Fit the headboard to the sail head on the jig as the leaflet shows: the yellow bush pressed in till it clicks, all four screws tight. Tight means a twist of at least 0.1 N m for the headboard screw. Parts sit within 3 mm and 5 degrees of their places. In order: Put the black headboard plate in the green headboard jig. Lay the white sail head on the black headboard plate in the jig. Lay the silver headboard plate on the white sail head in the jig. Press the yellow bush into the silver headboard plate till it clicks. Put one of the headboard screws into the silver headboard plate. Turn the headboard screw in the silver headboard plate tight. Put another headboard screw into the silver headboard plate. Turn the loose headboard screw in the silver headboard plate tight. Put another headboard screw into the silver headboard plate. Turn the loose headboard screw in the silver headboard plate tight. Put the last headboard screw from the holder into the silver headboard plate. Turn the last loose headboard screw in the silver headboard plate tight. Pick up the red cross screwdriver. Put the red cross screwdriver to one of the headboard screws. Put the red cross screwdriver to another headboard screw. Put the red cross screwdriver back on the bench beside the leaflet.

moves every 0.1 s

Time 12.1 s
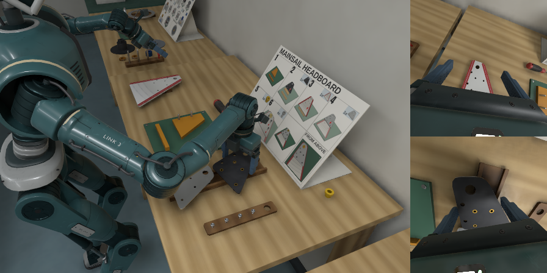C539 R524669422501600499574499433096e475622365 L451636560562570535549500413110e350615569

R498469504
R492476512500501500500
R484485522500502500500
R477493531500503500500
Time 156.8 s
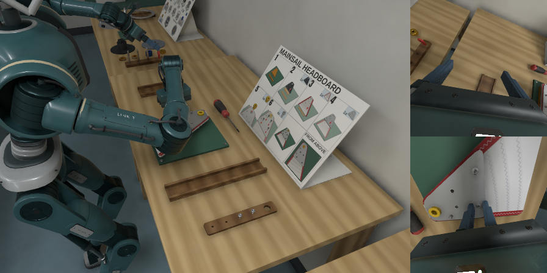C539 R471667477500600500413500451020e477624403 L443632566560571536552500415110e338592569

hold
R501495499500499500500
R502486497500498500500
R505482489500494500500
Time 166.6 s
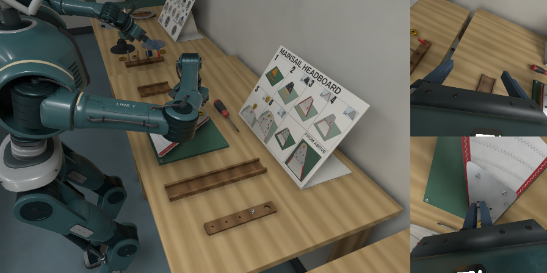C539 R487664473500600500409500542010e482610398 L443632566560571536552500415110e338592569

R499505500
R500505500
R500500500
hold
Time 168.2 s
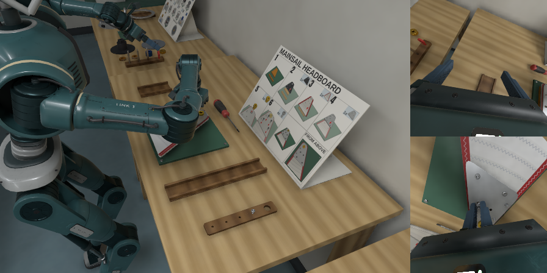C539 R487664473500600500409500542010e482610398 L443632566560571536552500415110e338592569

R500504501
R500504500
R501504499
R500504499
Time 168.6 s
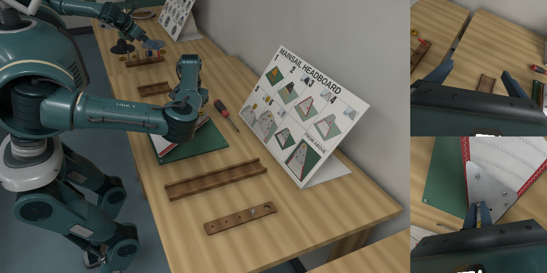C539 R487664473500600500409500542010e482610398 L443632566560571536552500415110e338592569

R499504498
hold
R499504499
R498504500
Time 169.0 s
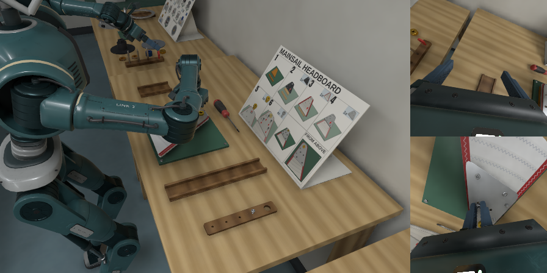C539 R487664473501600500409500542010e482610397 L443632566560571536552500415110e338592569

hold
R499505501
R499504501
R499504502
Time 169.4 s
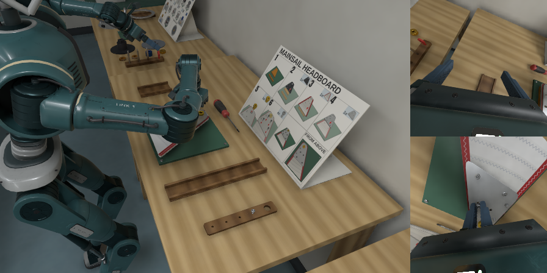C539 R486664473500600500409501542010e482610398 L443632566560571536552500415110e338592569

hold
R501504502
R501504501
R501504500
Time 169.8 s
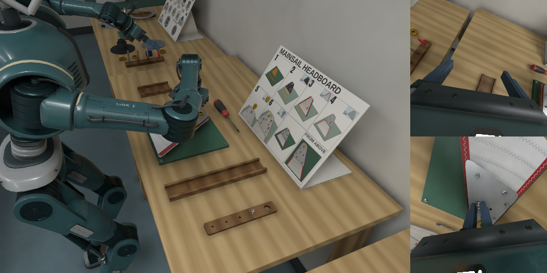C539 R487664474500600500409500542010e482610398 L443632566560571536552500415110e338592569

R501504498
hold
R502504497
R501504495
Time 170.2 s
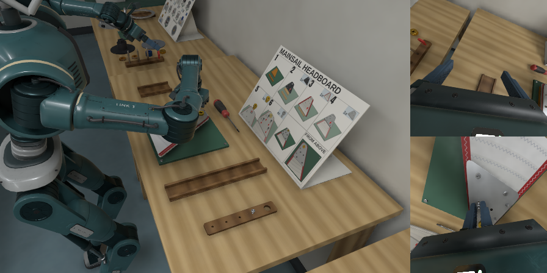C539 R487665473500600500409500542010e482610398 L443632566560571536552500415110e338592569

R500503497
R500501500
R500502501
R500503501
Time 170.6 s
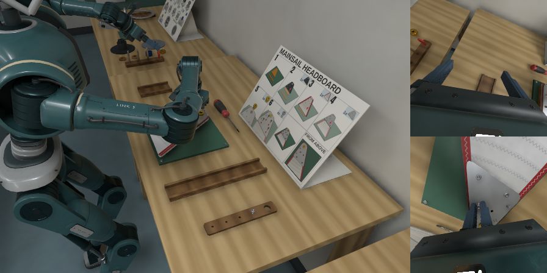C539 R487666473500600500409500542010e482611398 L443632566560571536552500415110e338592569

R500503501501500501500
R500504500
R500504500
R501504499
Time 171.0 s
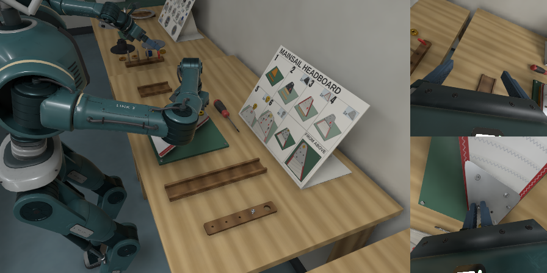C539 R487667473499600501409499542010e482612397 L443632566560571536552500415110e338592569

R501504499
R501505500
R500506500
hold
R500505499
R500504499
hold
R500500500
hold
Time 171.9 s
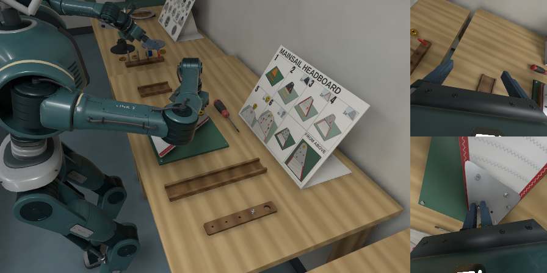C539 R487667473499600501409499542010e482612397 L443632566560571536552500415110e338592569

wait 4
R500499500
hold
hold
R500499500500517500500
R500499500500536500500
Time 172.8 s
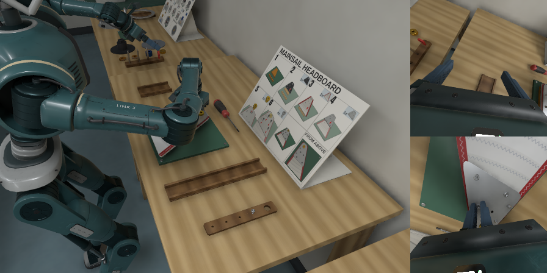C539 R487667473499600501414499551010e482612397 L443632566560571536552500415110e338592569

R500499500499548501500
R500499500499555501500
R501499500499558500500
R501499500499558500500
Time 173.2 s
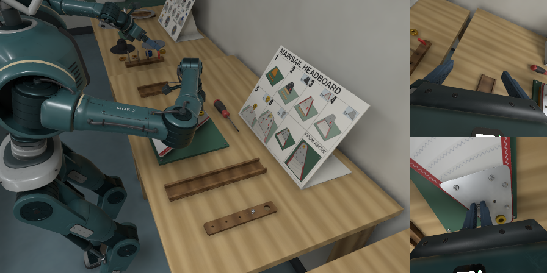C539 R487667473499600501477499597010e481614398 L443632566560571536552500415110e338592569

R500499500499558501500e497509500
R500499500500559501500
R500499500499559500500
R501499500499559500500
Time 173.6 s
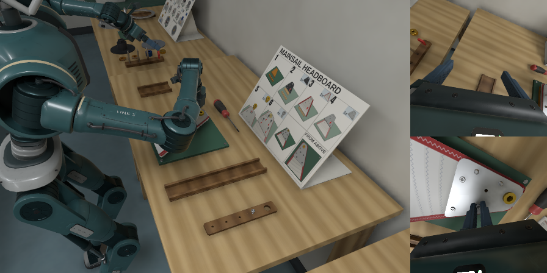C539 R487667473499600501561500579010e480618398 L443632566560571536552500415110e338592569

R501499500499559501500e495512502
R501499500499559501500
R501499500499558500500
R501499500499559500500
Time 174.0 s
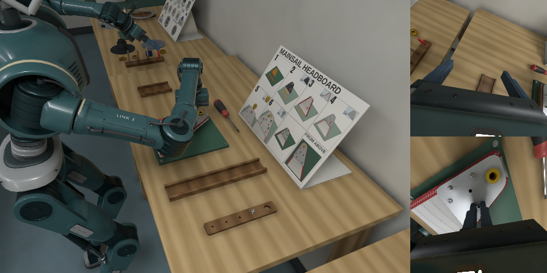C539 R487667473499600501600501502010e478623399 L443632566560571536552500415110e338592569

R501499500500559500500
R501499500500559500500
R501499500499559501500e499503501
R501499500499558501500
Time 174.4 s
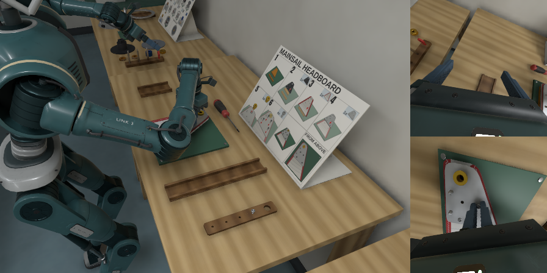C539 R487667473499600501564501424010e476626399 L443632566560571536552500415110e338592569

R501499500499558500500e501498500
R501499500499558500500e501497499
R501499500499559501500e502496499
R501499500499559501500
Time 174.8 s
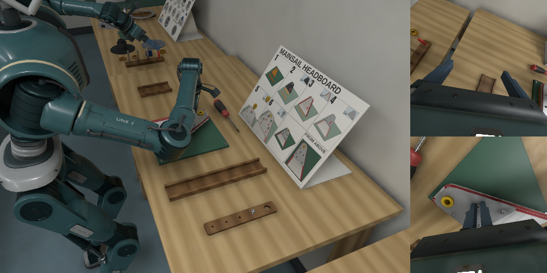C539 R487667473499600501481501402010e477626399 L443632566560571536552500415110e338592569

R501499500499559500500e501498500
R501499500499557500500
R501499500499551501500
R501499500499539501515
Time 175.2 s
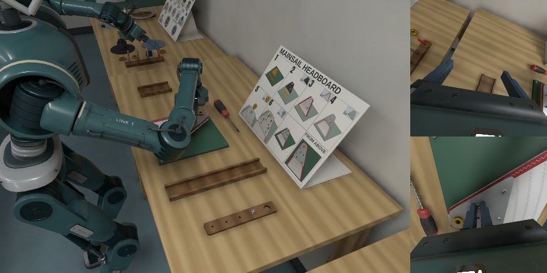C539 R487667473499600501414500449010e476627400 L443632566560571536552500415110e338592569

R501499499500507500506
R500501500500474500500
R499501500501454499500
R499500500501445499500
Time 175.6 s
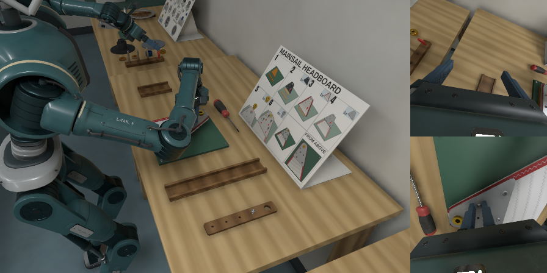C539 R487667473499600501429500430016e477626399 L443632566560571536552500415110e338592569

R500500500501441499500
R500500500501441499500
R500500500501441500500
R500500500500441500500
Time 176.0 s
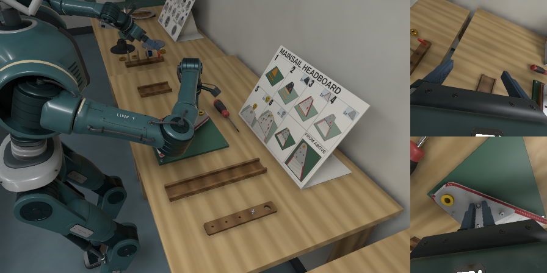C539 R487667473499600501510501401016e479621398 L443632566560571536552500415110e338592569

R500499500501441499500
R500500500501441499500
R500500500501441499500
R500500500501441499500
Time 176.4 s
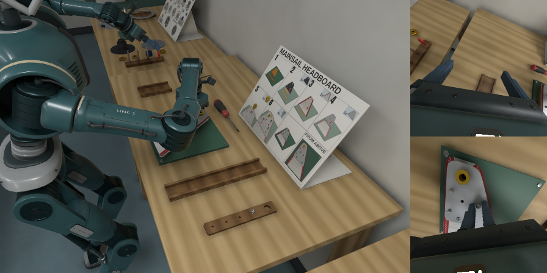C539 R487667473499600501584501446016e481616398 L443632566560571536552500415110e338592569

R499499500501441500500
R499500500501441500500
R500500500501441499500
R500500500501441499500
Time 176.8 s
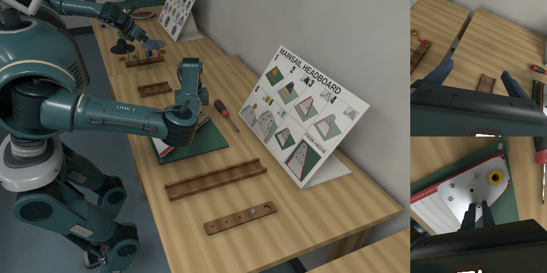C539 R487667473499600501595500532016e482613397 L443632566560571536552500415110e338592569

R500499500501441499500
R500500500501441500500
R500500500501441500500
R500500500501441499500
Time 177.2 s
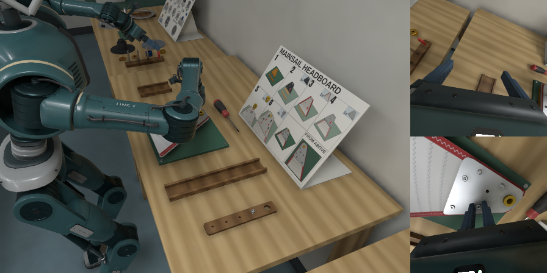C539 R487667473499600501534499594016e483610397 L443632566560571536552500415110e338592569

R500500500501441499500
R500499500501441499500
R500500500501441499500
R500500500501443500500
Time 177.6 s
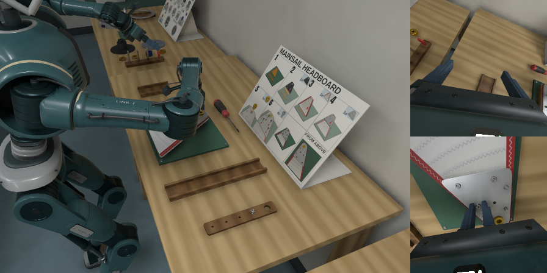C539 R487667473500600501447498585016e483607397 L443632566560571536552500415110e338592569

R500500500500449500500
R500500500500461499484
R500500500500493499500
R500500500500526500500
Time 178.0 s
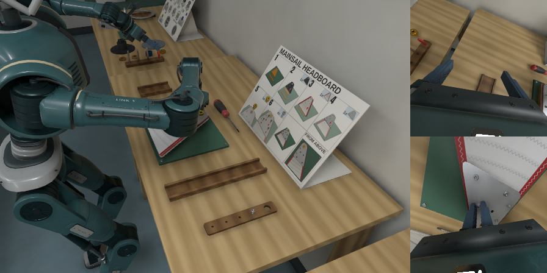C539 R487667473500600501413499550010e483606398 L443632566560571536552500415110e338592569

R500500500500546501500
R500500500499555501500
R500500500499558501500
R500500500499559501500
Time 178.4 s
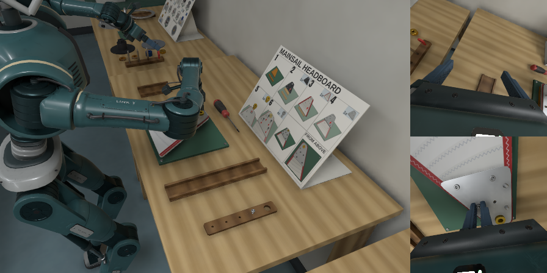C539 R487667473499600501473499596010e483608397 L443632566560571536552500415110e338592569

R500500500499559501500
R500500500499559501500
R500500500499560500500e498509500
R500500500499560500500
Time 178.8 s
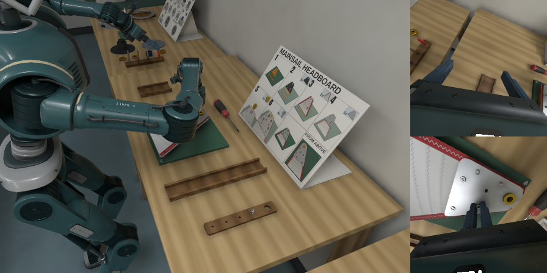C539 R487667473499600501559500581010e482611397 L443632566560571536552500415110e338592569

R500500500499559501500 L500500500
R500500500499558501500
R500500500499559501500
R500500500499559501500
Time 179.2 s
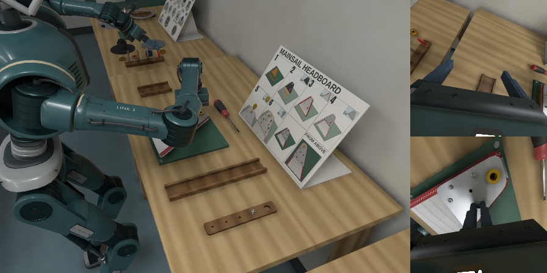C539 R487667473499600501600501504010e481614397 L443632566560571536552500415110e338592569

R500500500499559501500
R500500500499559501500
R500500500499559501500
R501500500499559500500
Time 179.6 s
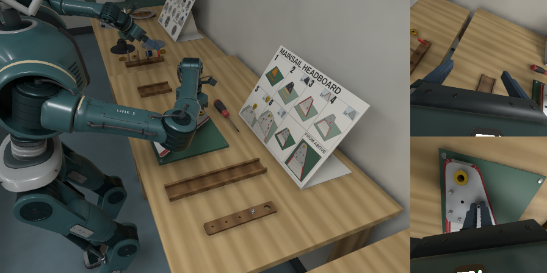C539 R487667473499600501565501424010e480617398 L443632566560571536552500415110e338592569

R501500500499559500500e495512501
R501500500499559501500
R501500500499559501500
R501500500499560500500
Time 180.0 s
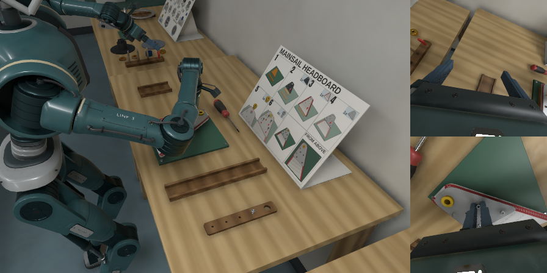C539 R487667473499600501482501402010e478622398 L443632566560571536552500415110e338592569

R501500500499559500500
R501500500499558501500
R501500500499551501500
R501500500499542500500
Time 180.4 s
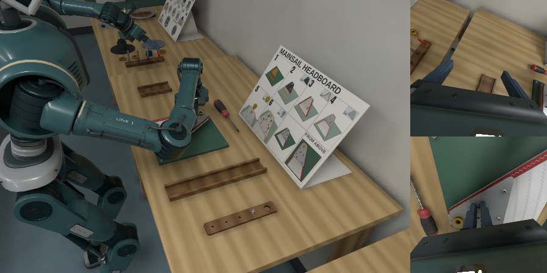C539 R487667473499600501414500449010e476626399 L443632566560571536552500415110e338592569

R501500500500525500500
hold
R501499500500501500500
hold
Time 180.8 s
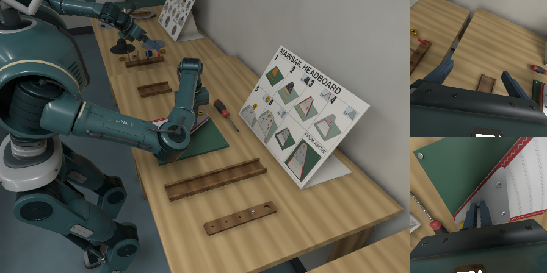C539 R487667473499600501405499469010e476627400 L443632566560571536552500415110e338592569

R501499500500497500514
R501499500500482499506
R500500500500465499500
R500500500501452500500
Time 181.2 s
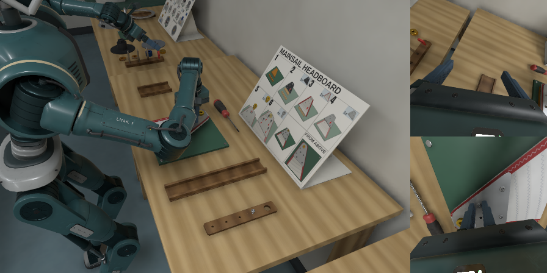C539 R487667473500600501416500445016e477626399 L443632566560571536552500415110e338592569

R500500500501444500500
R500500500501441499500
R499500500501441499500
R499500500501441499500
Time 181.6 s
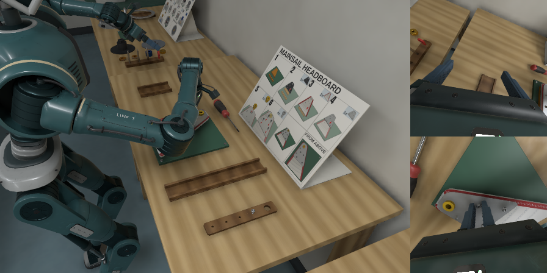C539 R487667473499600501488501401016e479621398 L443632566560571536552500415110e338592569

R500500500501441499500
R500500500501441499500
R500500500501441499500
R499500500500441500500
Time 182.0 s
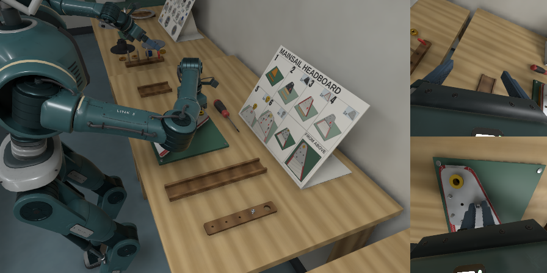C539 R487667473500600501570501429016e481616397 L443632566560571536552500415110e338592569

R500499500501441500500
R500500500501442499500
R500500500501441499500
R500500500501441500500
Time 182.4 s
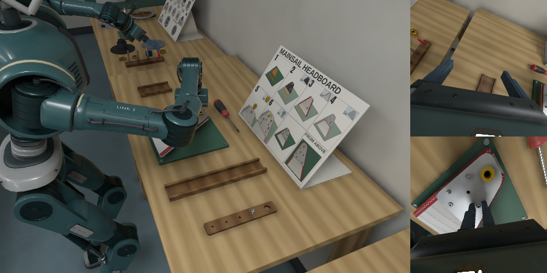C539 R487667473499600501599501511016e482613397 L443632566560571536552500415110e338592569

R500500500501441499500
R500500500501441499500
R500500500501441499500
R500500500501442500500
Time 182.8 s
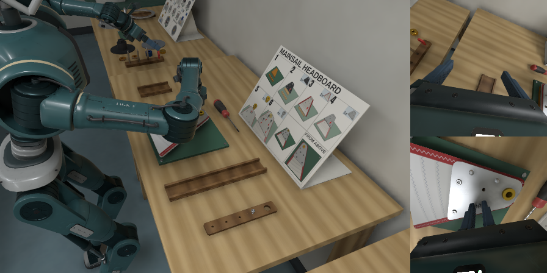C539 R487667473500600501554499584016e482610397 L443632566560571536552500415110e338592569

R500500500501441500500
R500499500501441499500
R500500500501441499500
R500500500501441499500
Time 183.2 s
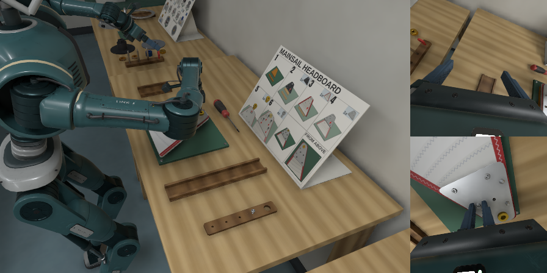C539 R487667473499600501468499595016e483607397 L443632566560571536552500415110e338592569

R500500500501442499500
R500500500500449499500
R500500500500461500484
R500500500500493500500
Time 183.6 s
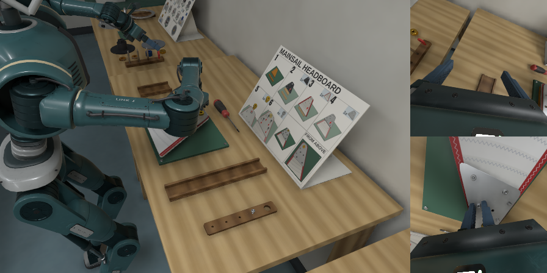C539 R487667473499600501412499547011e483605398 L443632566560571536552500415110e338592569

R500500500500526500500
R500500500499546501500
R500500500499555501500
R500500500499559501500
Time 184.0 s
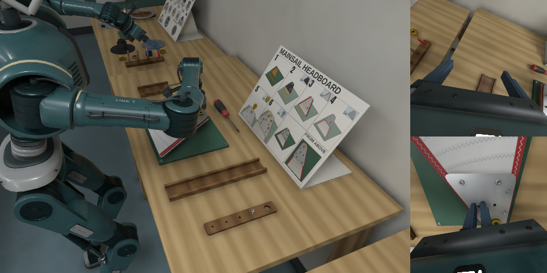C539 R487667473499600501453499588010e483607398 L443632566560571536552500415110e338592569

R500500500499559501500e498509499
R500500500499559500500
R500500500499559500500
R500500500499559501500
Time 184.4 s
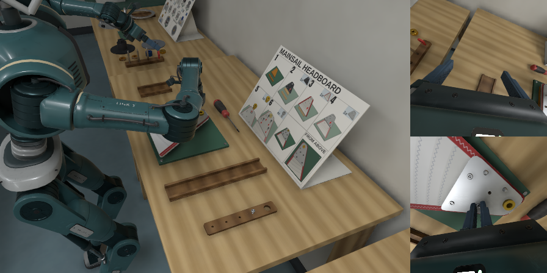C539 R487667473500600501540499592010e482610397 L443632566560571536552500415110e338592569

R500500500499559501500
R500500500499559501500
R500500500499559501500
R500500500499559501500
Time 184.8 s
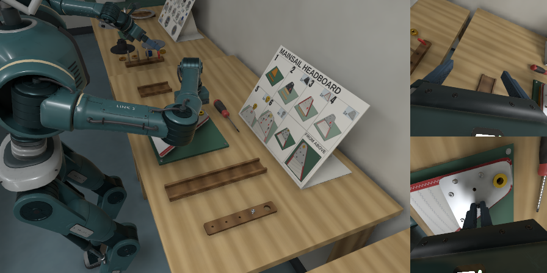C539 R487667473499600501597501526010e482613397 L443632566560571536552500415110e338592569

R500500500499559500500
R500500500499559500500
R500500500499559501500
R500500500499559501500
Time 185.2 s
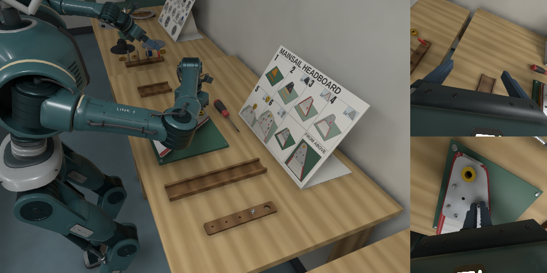C539 R487667473499600501580501441009e481616398 L443632566560571536552500415110e338592569

R501500500499559501500
R501500500499559501500
R501500500499559500500e495513501
R501500500499559500500
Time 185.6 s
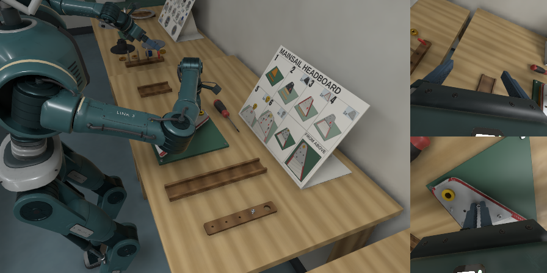C539 R487667473499600501504501400009e479620398 L443632566560571536552500415110e338592569

R501500500499559501500
R501500500499559501500
R501500500499558500500
R501500500499552500500
